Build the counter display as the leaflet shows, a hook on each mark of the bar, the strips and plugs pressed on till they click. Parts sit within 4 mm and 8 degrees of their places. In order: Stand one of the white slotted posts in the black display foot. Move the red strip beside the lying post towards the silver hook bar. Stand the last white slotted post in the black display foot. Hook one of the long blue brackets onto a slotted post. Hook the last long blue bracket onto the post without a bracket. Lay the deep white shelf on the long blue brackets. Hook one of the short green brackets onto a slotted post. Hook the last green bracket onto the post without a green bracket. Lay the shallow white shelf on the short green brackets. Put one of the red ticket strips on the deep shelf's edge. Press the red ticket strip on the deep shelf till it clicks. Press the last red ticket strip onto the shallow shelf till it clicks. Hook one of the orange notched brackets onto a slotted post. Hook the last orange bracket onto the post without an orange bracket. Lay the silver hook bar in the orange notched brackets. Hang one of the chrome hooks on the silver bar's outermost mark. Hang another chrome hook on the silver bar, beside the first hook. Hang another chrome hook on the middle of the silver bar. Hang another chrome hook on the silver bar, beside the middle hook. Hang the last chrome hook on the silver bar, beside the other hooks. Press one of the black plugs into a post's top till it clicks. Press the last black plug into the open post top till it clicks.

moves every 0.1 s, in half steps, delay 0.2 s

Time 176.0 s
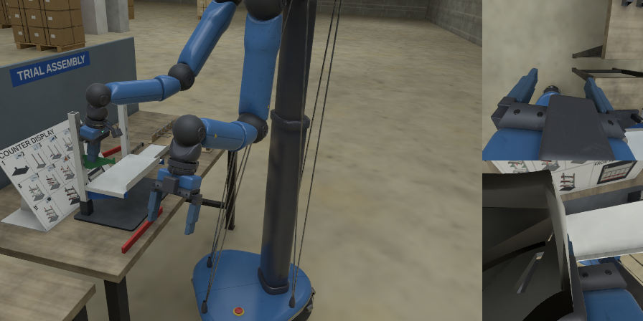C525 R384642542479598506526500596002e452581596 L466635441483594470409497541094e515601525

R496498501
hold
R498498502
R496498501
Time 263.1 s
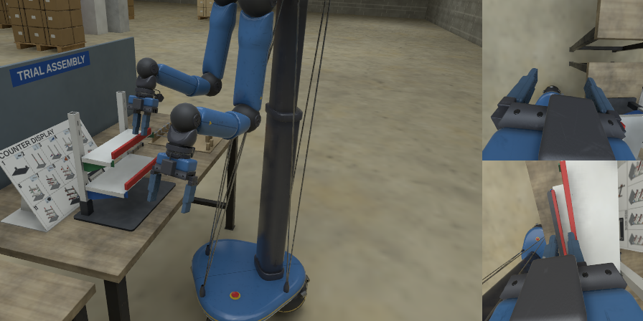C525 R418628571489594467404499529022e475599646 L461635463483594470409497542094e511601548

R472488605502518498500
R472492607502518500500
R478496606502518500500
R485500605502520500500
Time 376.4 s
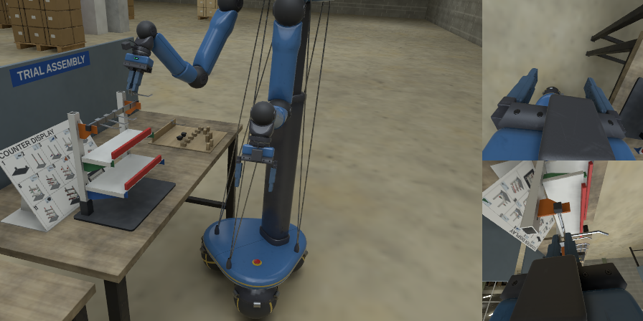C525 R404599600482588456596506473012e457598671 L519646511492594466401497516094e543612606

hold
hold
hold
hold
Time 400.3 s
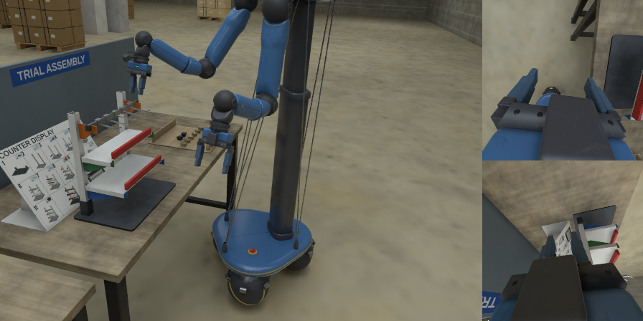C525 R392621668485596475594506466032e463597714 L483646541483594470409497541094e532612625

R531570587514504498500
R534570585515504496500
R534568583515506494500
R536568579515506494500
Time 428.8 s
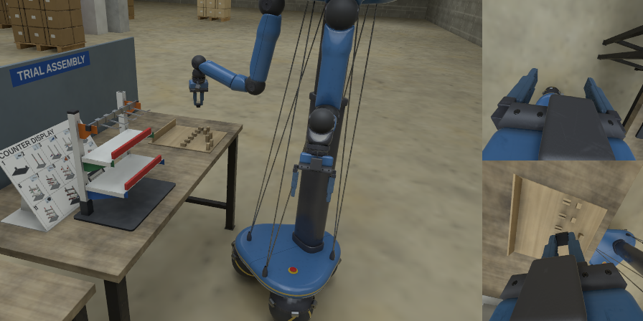C525 R448652748496598520597499526024e523611702 L561646500492594466401497517094e586612594

R414464449500480502500
R419462443500480500500
R421458438500482500500
R424456434500482502500
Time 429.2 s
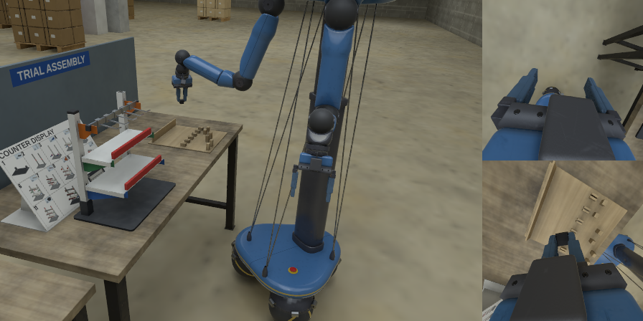C525 R428645738492598519592499540024e508608704 L561646499492594466401497517094e586612594

R426456430498482502500
R433458425498482500500
R441458422500482500500
R446456420500482500500
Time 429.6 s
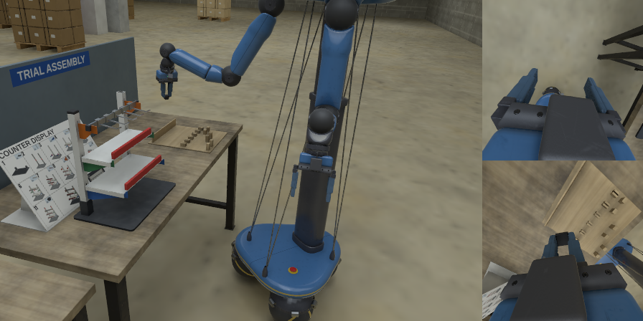C525 R411635723490598517585499552024e494602702 L561646499492594466401497517094e586612594

R446454419500482500500
R448456417498482502500
R452458415498482502500
R457456414500482500500
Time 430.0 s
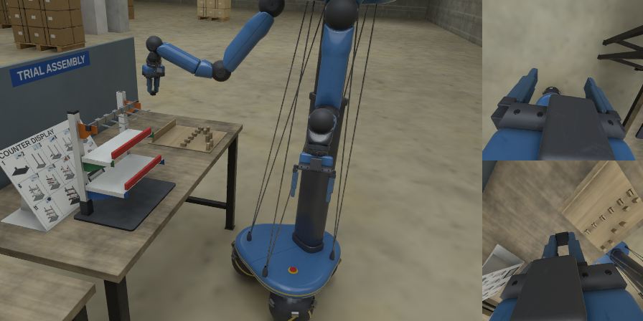C525 R399626705488598516577499564024e482596696 L561646499492594466401497517094e586612594

R457452412500482500500
R461452408500482500500
R466456405500482502500
R470460403498482502500
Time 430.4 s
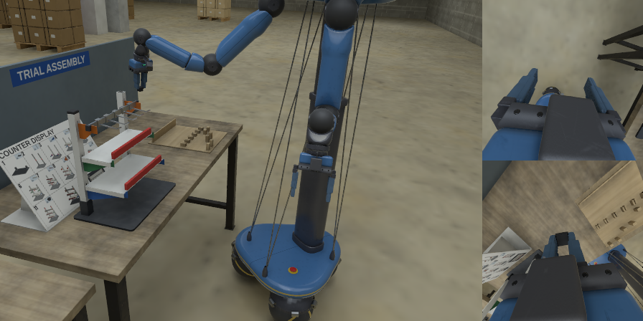C525 R389616686486598514568499574024e473587688 L561646499492594466401497517094e586612594

R474460402498480500500
R478460400500480500500
R482462401500482502500
R487462399498482502500
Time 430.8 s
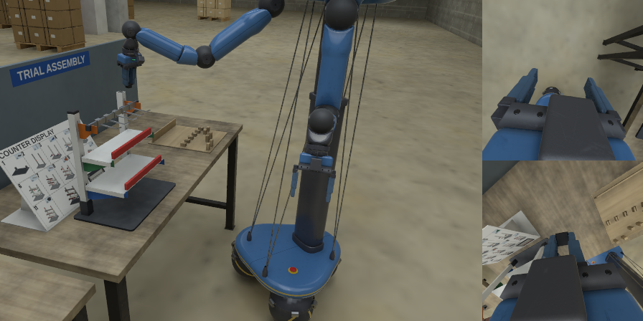C525 R382606661484598512555499584024e464575675 L561646499492594466401497517094e586612594

R489462398498480500500
R493464398500480500500
R499468399500480502500
R505472400500478502500
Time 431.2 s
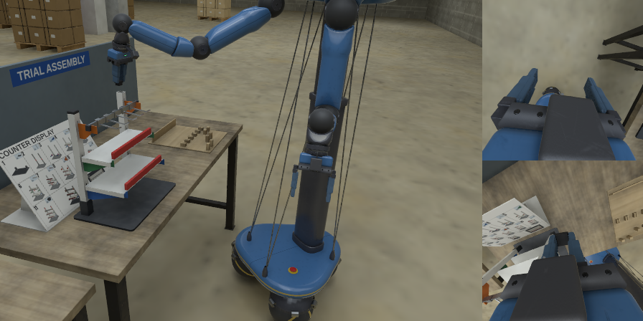C525 R379599642482598509544500590024e461566666 L561646499492594466401497517094e586612594

R508476402500478500500
R508482418498482500500
R510488441498488500500
R506494469498492500500
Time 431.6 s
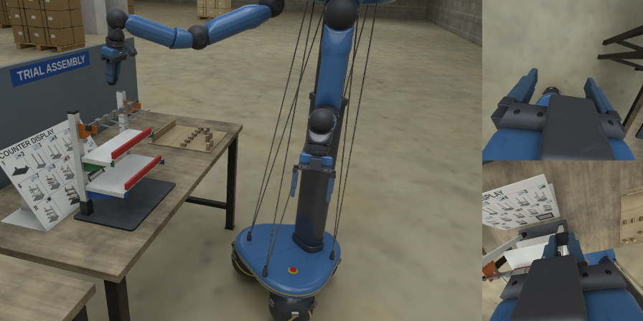C525 R380594620480598507529499596024e460554655 L561646499492594466401497517094e586612594

hold
R500500502500500500500
hold
hold
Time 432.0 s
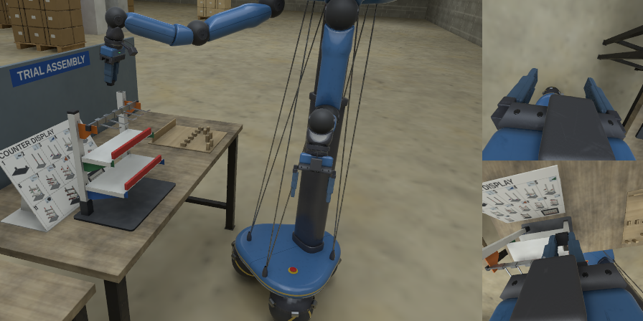C525 R381592614480598505524500597024e461549651 L561646499492594466401497517094e586612594

R512502498495500509500
R527504495490500519500
R539508495485502524500
R541506493485502524500
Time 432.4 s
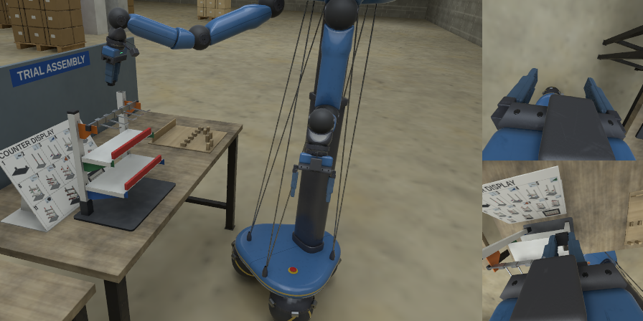C525 R383593614475597502525504597024e462554651 L561646499492594466401497517094e586612594

R531514496490500517500
R516522498495500509500
R506520499
R502516498
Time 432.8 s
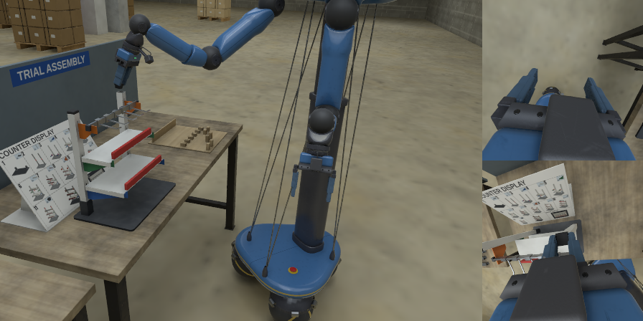C525 R390595613461592494524516596024e473574655 L561646499491594466401497517094e586612594

R504510501
R508506503
R509504505
R511504505501500496500
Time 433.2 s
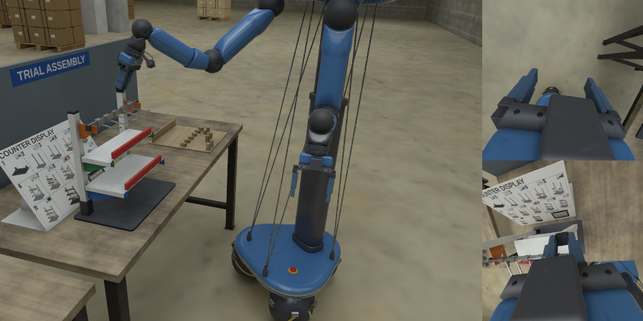C525 R391598612460591493524517596024e475577656 L561646499492594466401497517094e586612594

R506500503505500489500
R504502501513500477500
R502502500513500475500
R500502498511500477500
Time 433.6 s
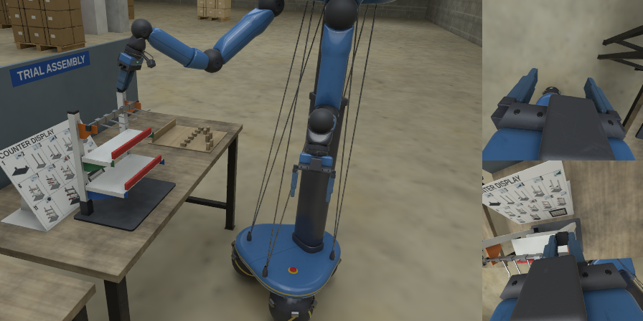C525 R392599613465594496524513596024e475577656 L561646499492594466401497517094e586612594

R500504498510500481500
R500504498508500487500
R500504498
R500504498
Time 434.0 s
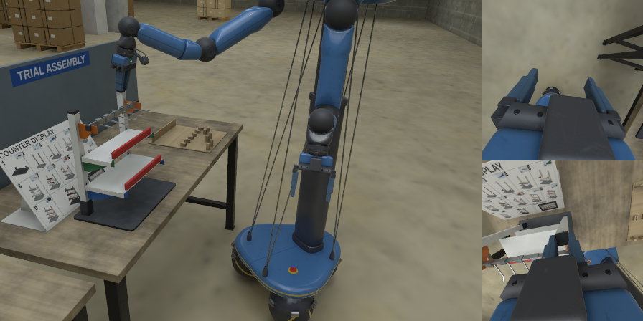C525 R391600613479598504526501597024e468565652 L561646499492594466401497517094e586612594

R500502498
hold
hold
R500502498
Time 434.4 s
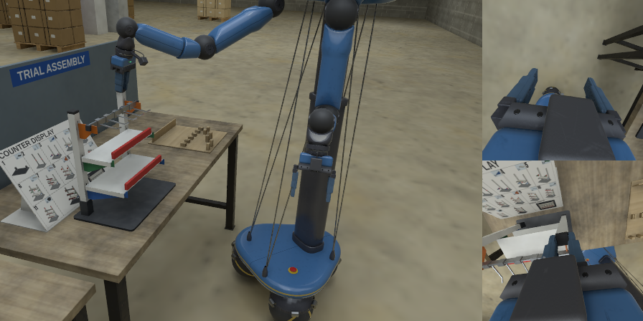C525 R391600612481598505526500597024e467563651 L561646499492594466401497517094e586612594

R500508498
R500510500
R500510500
R500508500500500498500
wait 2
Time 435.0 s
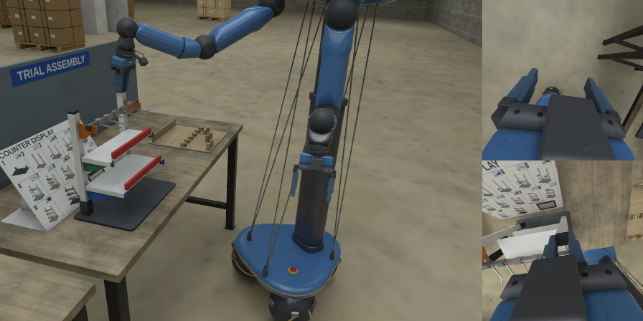C525 R391601612480598505526500597024e467563651 L561646499491594466401497517094e586612594

R498500500500500500519
hold
hold
hold
hold
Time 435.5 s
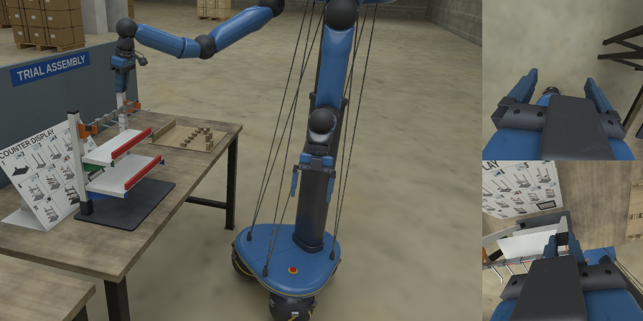C525 R391601612480598505526500597024e467563651 L561646499492594466401497517094e586612594

hold
R502490500
R502472500
R513458490500498502500
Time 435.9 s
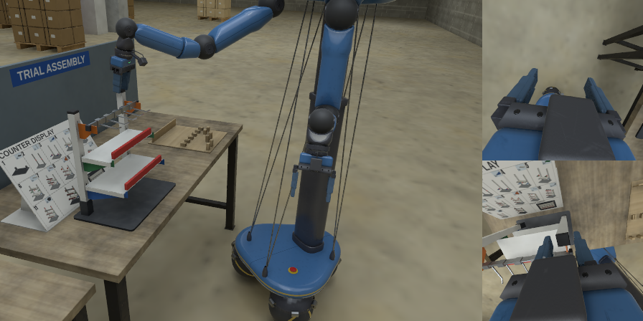C525 R390601612481598505526500597043e467562651 L561646499492594466401497517094e586612594

R532458470501496506500
R551466450503496510500
R563472435502496512500
R568478428502494514500
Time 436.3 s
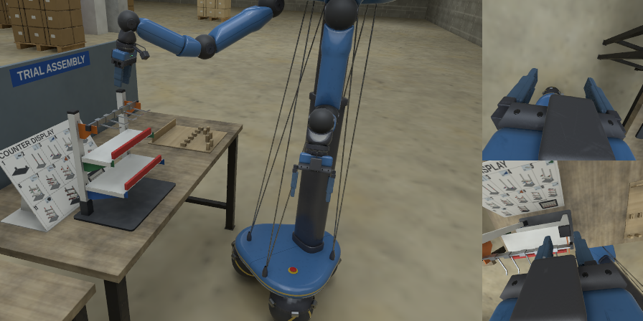C525 R394593609478597505524500597043e469563649 L561646499492594466401497517094e586612594

R568484428504494515500
R566482428504494515500
R566480428502494514500
R568480428502494514500
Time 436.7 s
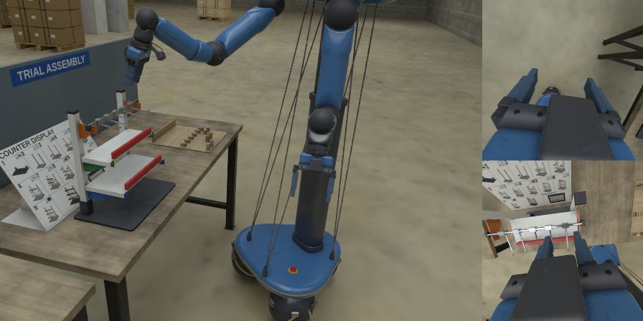C525 R408588594468594506520501598043e479567641 L561646499492594466401497517094e586612594

R570480428504494515500
R568478428502494514500
R566478428502494514500
R558480437502494512500
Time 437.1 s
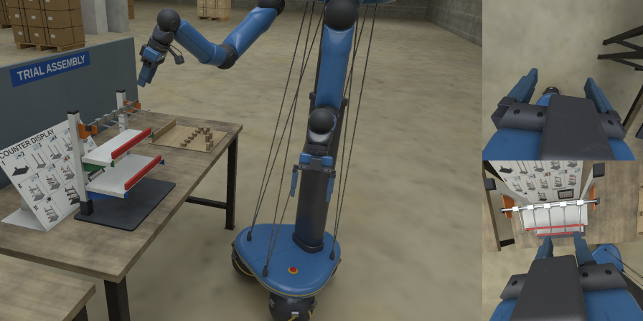C525 R423584578457590507516500599043e490568632 L561646499492594466401497517094e586612594

R547484451503496510500
R528488471501498506500
R511496489500498502500
hold
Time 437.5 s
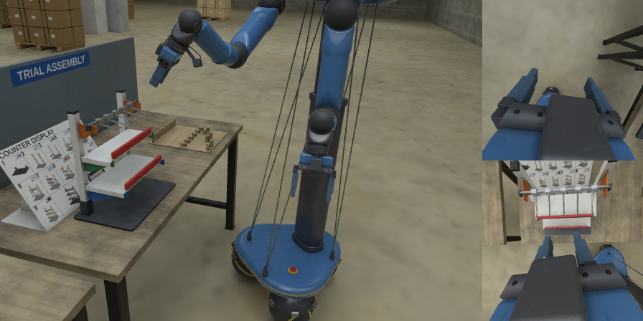C525 R436579563448585506512500599043e500564623 L561646499492594466401497517094e586612594

hold
R500498500
R498504504496504498485
R495516511489510495500
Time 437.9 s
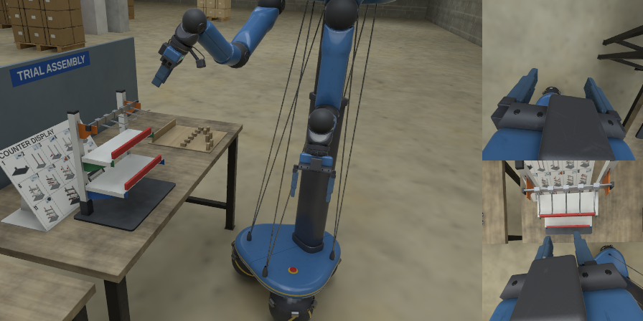C525 R437579563447585506511500599043e500564623 L561646499492594466401497517094e586612594

R492526519481514492500
R489532525475518489500
R490532529472522486500
R494530530472522484500
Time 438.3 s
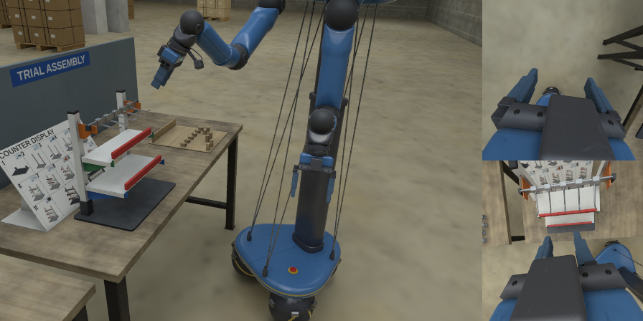C525 R436582565451587502518507598037e498568626 L561646499491594467401497517094e586612594

R498528528472520484500
R498526528473520487500
R500524530474520485500
R504522535472520484500
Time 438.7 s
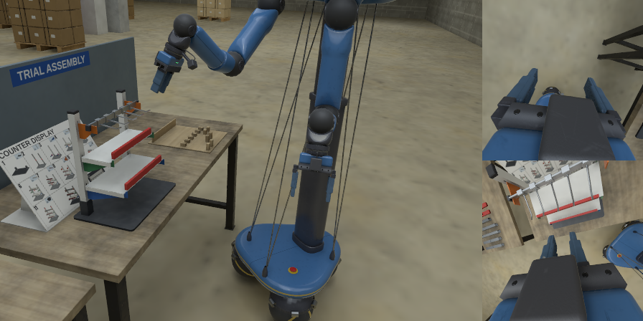C525 R435589571460591490535525590028e496576634 L561646499492594466401497517094e586612594

R503524537472520484500
R503522537474520483500
R504520535474520483500
R504520535474520483500
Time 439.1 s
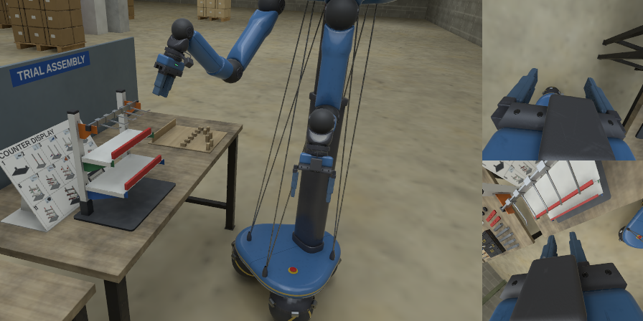C525 R435595578468592476551538577028e495585644 L561646499492594466401497517094e586612594

R504520535472520482500
R504518533472520482500
R504520533474520483500
R502520534474520483500
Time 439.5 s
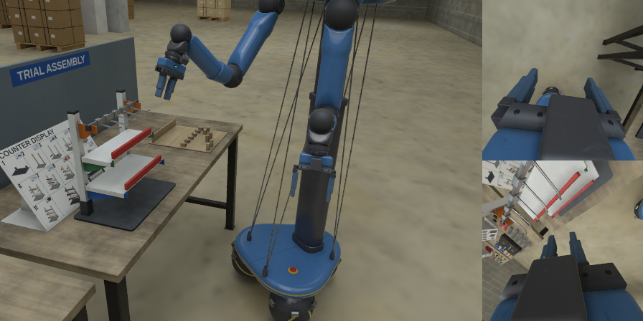C525 R436600587476588460570544556028e496594658 L561646499492594466401497517094e586612594

R500522534474520483500
R498522532474520483500
R496524530474520483500
R492524527474518481500
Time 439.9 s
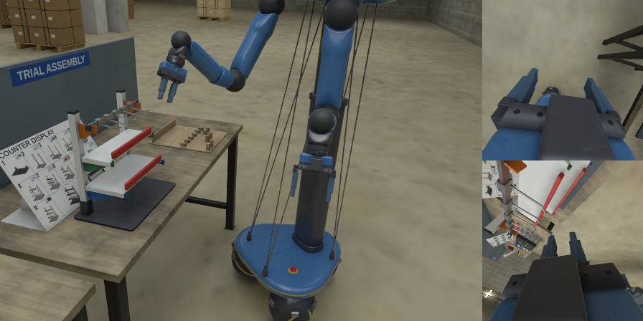C525 R436604593480583448581544538028e499599666 L561646499492594466401497517094e586612594

R491526525474518481500
R487528525474520481500
R483530522474520481500
R481532520476520481500
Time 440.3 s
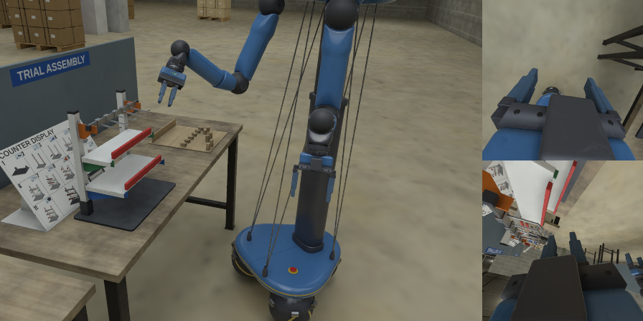C525 R435609599483574435591537517028e504604675 L561646499492594466401497517094e586612594

R478534517476522481500
R472536511476522481500
R469538508476520481500
R463538507476520481500
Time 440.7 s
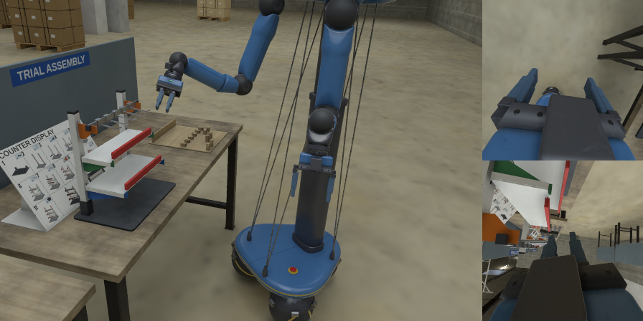C525 R431616603482563425597524496028e508607682 L561646499492594466401497517094e586612594

R463538507478520483500
R469532502484516486500
R480522501491510491500
R492508499496504498500
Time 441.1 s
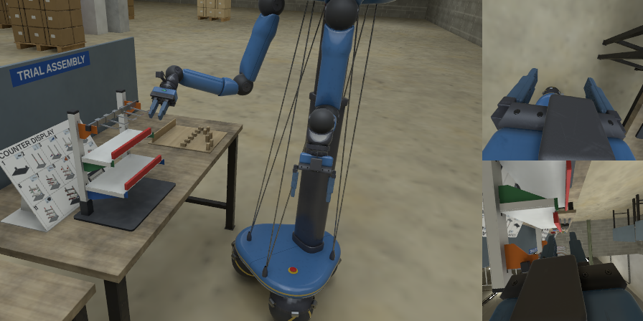C525 R423625605478552417597507479028e508607684 L561646499492594466401497517094e586612594

hold
R502498500
hold
hold
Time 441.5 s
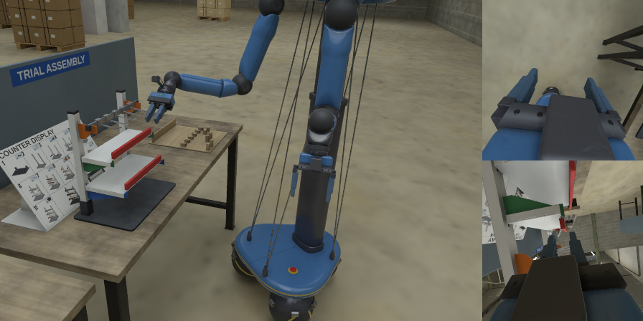C525 R420628605477549416597502474028e507607684 L561646499492594466401497517094e586612594

R498514486
R496528469
R494530465500502500500
R492524469
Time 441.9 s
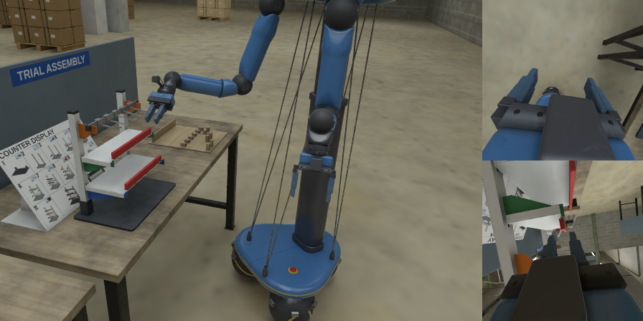C525 R420629604477549416597502474028e507607684 L561646499492594466401497517094e586612594

R493518473
R495514477
R498508488
hold
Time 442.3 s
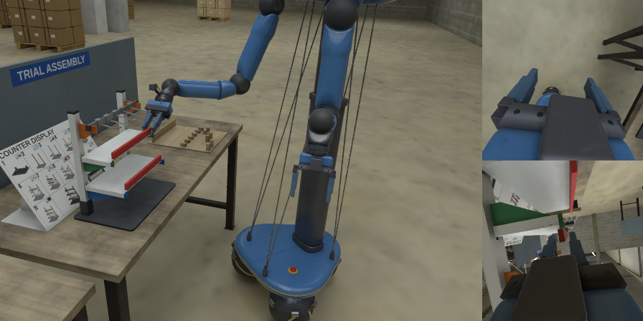C525 R419635596476549416596502474028e504606681 L561646499492594466401497517094e586612594

hold
hold
R500500500500500500496
hold
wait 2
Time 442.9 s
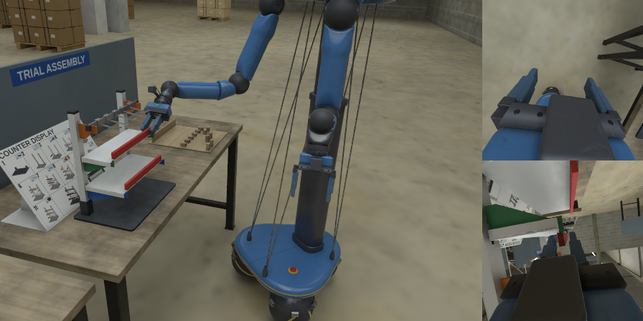C525 R418636595476549416596502474028e504605680 L561646499492594466401497517094e586612594

R500498500500500500496
hold
R500500500500500500496
hold
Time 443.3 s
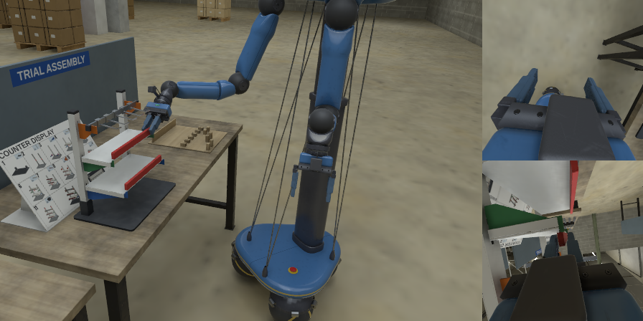C525 R418636595476549416596502474020e504605680 L561646499492594466401497517094e586612594

R500500502500500500496
hold
R500498500500500500497
hold
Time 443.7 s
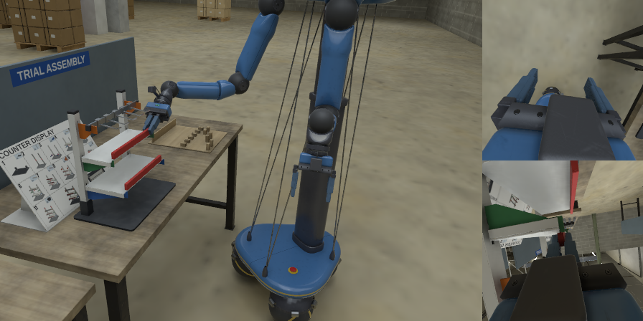C525 R418636595476549416596502474012e503605680 L561646499492594466401497517094e586612594

R500498500500500500497
hold
hold
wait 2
R500500502
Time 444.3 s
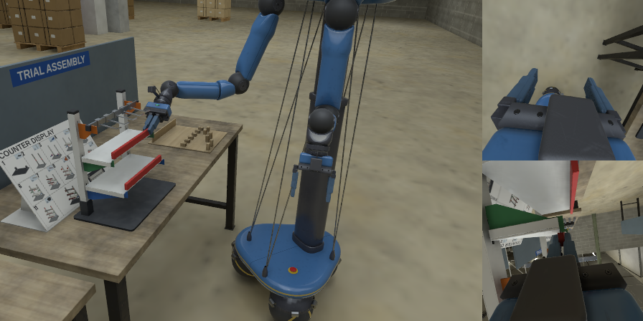C525 R418636595476549416596502474010e503605680 L561646499492594466401497517094e586612594

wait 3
R501500504
hold
R501498504
R501498504
hold
